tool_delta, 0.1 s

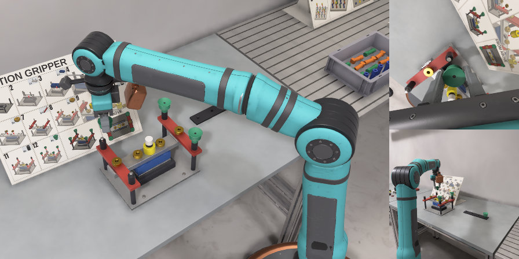R -204 840 838, 0 100 1, -22 -1 98, 38. Base. Camera 1031, 3 72 70, 100 -4 0

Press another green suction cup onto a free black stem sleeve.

R516492507501501500485 B500500500
